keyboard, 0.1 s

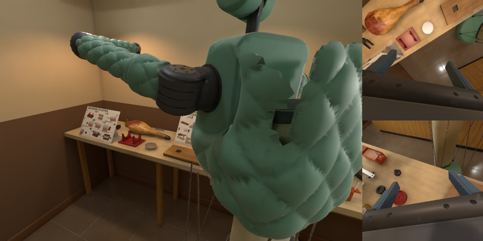R 408 436 1114, 20 58 -79, -97 0 -24, 110. L -324 109 1305, 8 100 3, 37 0 -93, 110. Base. Camera 695, 1 32 95, 100 -3 0

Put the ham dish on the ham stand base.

B 4 3 -0.1
